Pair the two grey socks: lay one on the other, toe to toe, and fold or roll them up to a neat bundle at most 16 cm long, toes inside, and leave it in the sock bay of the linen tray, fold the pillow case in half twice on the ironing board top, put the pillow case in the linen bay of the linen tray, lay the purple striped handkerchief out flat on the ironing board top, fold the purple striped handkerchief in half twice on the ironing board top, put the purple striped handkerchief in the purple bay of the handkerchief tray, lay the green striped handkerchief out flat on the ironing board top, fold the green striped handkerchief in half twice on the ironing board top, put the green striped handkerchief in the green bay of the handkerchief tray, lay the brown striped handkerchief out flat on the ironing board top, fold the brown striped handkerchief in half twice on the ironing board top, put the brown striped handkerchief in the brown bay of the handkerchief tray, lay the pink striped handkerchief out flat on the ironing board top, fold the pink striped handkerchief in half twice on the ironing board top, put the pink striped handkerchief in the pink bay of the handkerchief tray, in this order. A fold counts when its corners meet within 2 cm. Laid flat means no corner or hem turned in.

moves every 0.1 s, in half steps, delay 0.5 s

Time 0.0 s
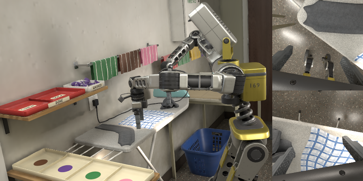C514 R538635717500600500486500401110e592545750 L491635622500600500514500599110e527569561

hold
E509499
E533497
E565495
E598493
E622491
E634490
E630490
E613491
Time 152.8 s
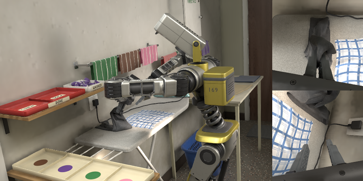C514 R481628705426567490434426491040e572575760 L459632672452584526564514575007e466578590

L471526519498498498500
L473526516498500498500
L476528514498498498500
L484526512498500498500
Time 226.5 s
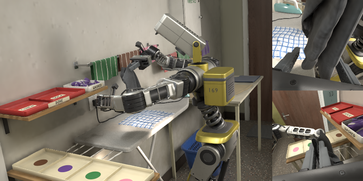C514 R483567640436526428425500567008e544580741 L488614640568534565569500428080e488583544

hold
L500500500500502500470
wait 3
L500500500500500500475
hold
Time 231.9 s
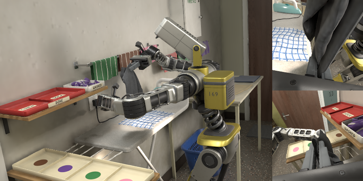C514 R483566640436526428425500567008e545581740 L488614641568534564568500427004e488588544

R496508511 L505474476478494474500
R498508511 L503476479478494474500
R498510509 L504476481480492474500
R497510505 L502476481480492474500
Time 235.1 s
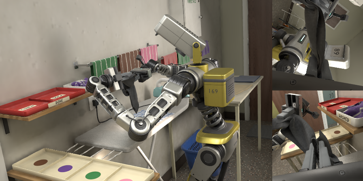C514 R481584646435521427425500566008e550596745 L486568620575498566473408528004e490614551

R502506498498500500503 L490470500480496474500e490494508
R502504500 L490470500481498471500e492494508
R504504501500500500526 L490470502481498471500e492494508
R507502505 L488472503483500471500e492494508
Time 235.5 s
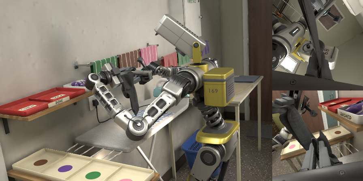C514 R482587644435519426425499566008e550600744 L485561620573493568455420540004e488615554

R510498508500500502518 L486474503483500471500e492496508
R512500510498500502500 L487472505483500471500e490496508
R517500511497500503500 L487468507485500471500e490492508
R526502517491500506500 L489462505485502471500e490490510
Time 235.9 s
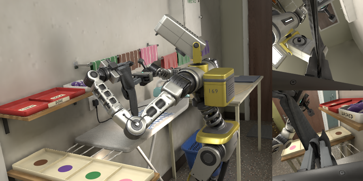C514 R482588644435517426425500566038e550602744 L483555621570488570439438550004e486614556

R534504523488502511504 L491458504485502469500e488486511
R545510529488502511500 L491456506485502469500e486484509
R552512531488500511500 L489454505485502471500e485480507
R545508527492500508500 L491464504489502478500
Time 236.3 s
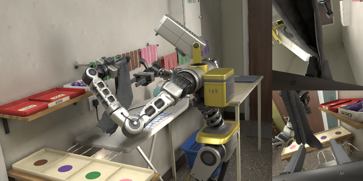C514 R485588646434516426425500566056e553604746 L479548622567482572428460557004e484613558

R532504515495500505500 L495476503493500485500e495488503
R516500507497500503500
L500498498
L500500500
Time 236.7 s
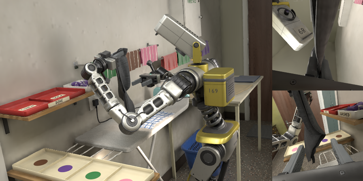C514 R495589652433503426426500567060e566614750 L477538623564475573423484562004e481609560

hold
hold
hold
hold
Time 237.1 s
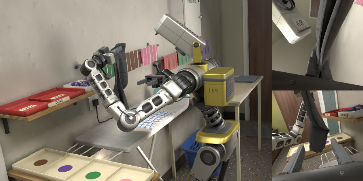C514 R499590654433500426426500567060e571617752 L477535623562473574422491562004e480608561

hold
hold
E508492
E530468
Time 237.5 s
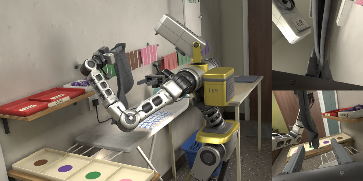C514 R499590654433500426426500567060e571617752 L477535623562473574422491562004e480608561

E558436
E580411
E585405
E571421
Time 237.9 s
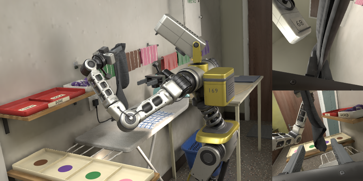C514 R499590654433500426426500567060e571617752 L477535623562473574422491562004e480608561

hold
hold
L500500500498500500500
hold
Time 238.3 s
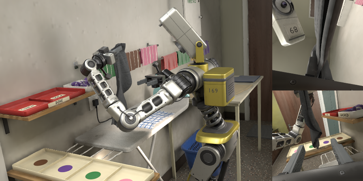C514 R499590654433500426426500567060e571616752 L477535623562473574422491562004e480608561

hold
hold
hold
hold
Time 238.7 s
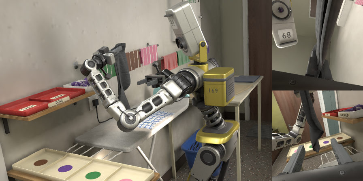C514 R499590654433500426426500567060e571617752 L477535623562474574422491562004e480607561

hold
hold
hold
hold
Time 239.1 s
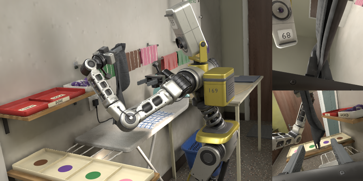C514 R499590654433500426426500567060e571617752 L477535623562474574422491562004e480607561

hold
hold
hold
hold
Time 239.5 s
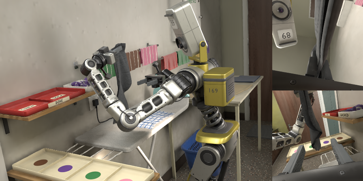C514 R499590654433500426426500567060e571617752 L477535623562474574422491562004e480607561

hold
hold
hold
hold
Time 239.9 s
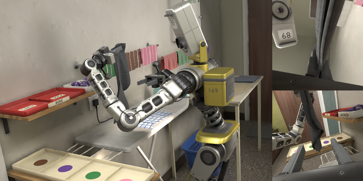C514 R499590654433500426426500567060e571617752 L477535623562474574422491562004e480607561

hold
hold
hold
hold
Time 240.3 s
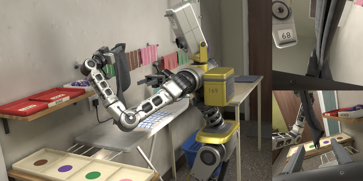C514 R499590654433500426426500567060e571617752 L477535623562474574422491562004e480607561

hold
hold
R494502492495498505506
R486504482490494508500
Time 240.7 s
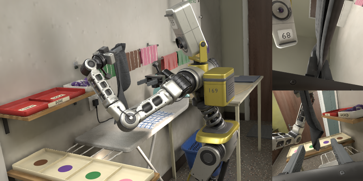C514 R499590654433500426426500567060e571617752 L477535623562474574422491562004e480607561

R477504474483492510500
R472502469480490514505
R468506468478488515500
R467508472478488517504
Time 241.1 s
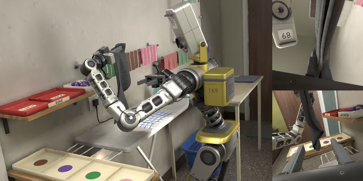C514 R498590654433498426426500567066e571618751 L477535623562474574422491562004e480607561

R467508474478490517500
R467506474478490515504
R468506470478490515500
R472504471478490515500
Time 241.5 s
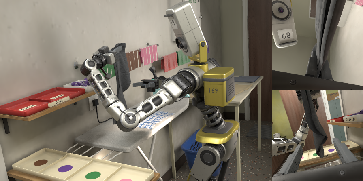C514 R492591647440481422420501561071e567624745 L477535623562474574422491562004e480607561

R479504477483492512500
R485504486488494507500
R493504494
R499500498500500500504
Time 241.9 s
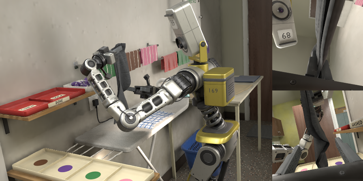C514 R485592641451460423416501554079e559626737 L477535623562474574422491562004e480607561

R500500498500500500500
R500500500500500500497
hold
hold
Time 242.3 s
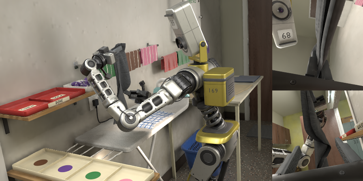C514 R482593637457450425413500550079e554626732 L477535623562474574422491562004e480607561

hold
hold
hold
Re490480510
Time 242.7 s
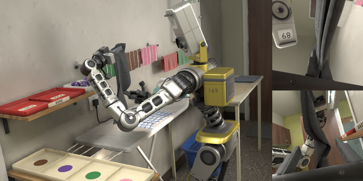C514 R482593637457450425413500550080e554626732 L477535623562474574422491562004e480607561

Re481462518
Re479454518
Re478450515
Re476444513
R500500500e475440509
Re474436504
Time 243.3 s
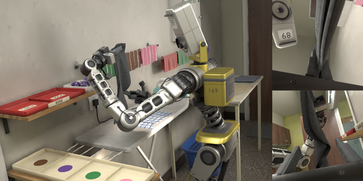C514 R482593637457450425413500550080e552622734 L477535623562474574422491562004e480607561

Re473432500
Re473428494
Re476436490
hold
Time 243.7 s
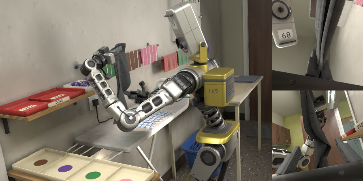C514 R482593637457450425413500550080e547610737 L477535623562474574422491562004e480607561

hold
hold
R500500500
hold
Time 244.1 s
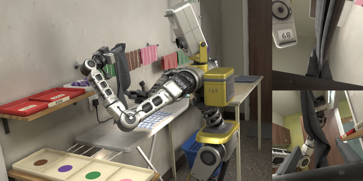C514 R482593637457450425413500550080e541595736 L477535623562474574422491562004e480607561

hold
hold
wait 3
R496494491
R492488480
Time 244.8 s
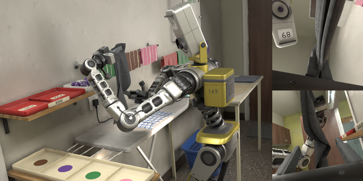C514 R482593637457450425413500550080e541594736 L477535623562474574422491562004e480608561

R486482470
R481476469
R479472466e479484468
R479472464
R480474463500498500500
R479476464
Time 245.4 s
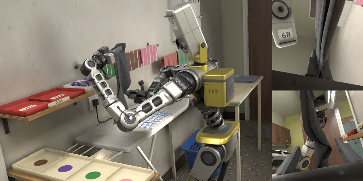C514 R480591633457450425413500550080e539594733 L477535623562474574422491562004e480608561

R486480472
R492488480
R496494489
R499498498
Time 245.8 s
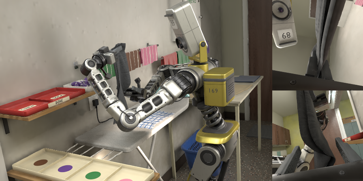C514 R475585625458450424413500549080e534591726 L477535623562474574422491562004e480607561

hold
hold
R500500500500500500470
hold
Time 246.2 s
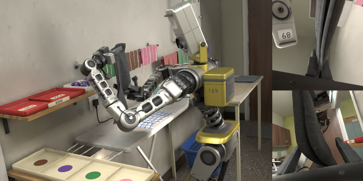C514 R473582620458450424413500549080e532590722 L477535623562474574422491562004e480607561

hold
hold
R500500500500500500475
hold
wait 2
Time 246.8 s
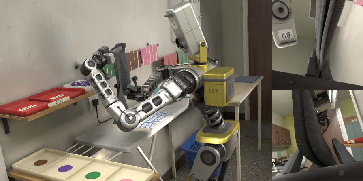C514 R473582621458450424413500549050e532590722 L477535623562474574422491562004e480607561

R500500500500500500475
hold
hold
hold
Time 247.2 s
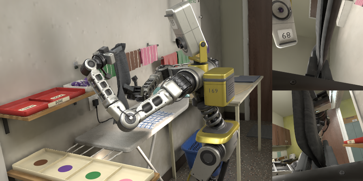C514 R473582621458450424413500549025e532590722 L477535623562474574422491562004e480607561

hold
hold
hold
hold
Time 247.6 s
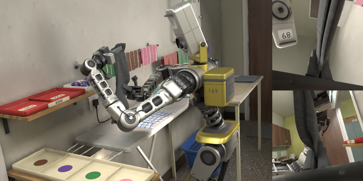C514 R473582621458450424413500549004e532590722 L477535623562474574422491562004e480607561

hold
hold
hold
hold
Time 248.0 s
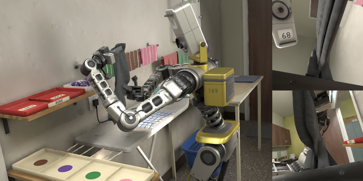C514 R473582621458450424413500549004e532590722 L477535623562474574422491562004e480607561

hold
hold
hold
hold
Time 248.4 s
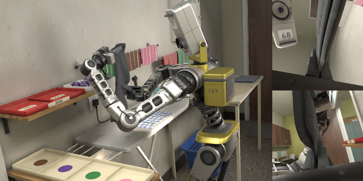C514 R473582621458450424413500549004e532590722 L477535623562474574422491562004e480607561

hold
hold
hold
hold
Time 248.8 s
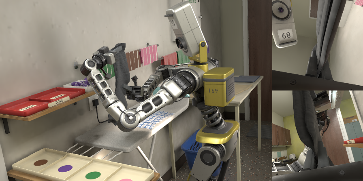C514 R473582621458450424413500549004e532590722 L477535623562474574422491562004e480607561

hold
hold
hold
hold
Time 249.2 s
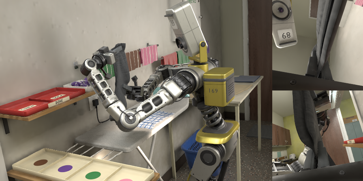C514 R473582621458450424413500549004e532590722 L477535623562474574422491562004e480607561

hold
hold
hold
hold
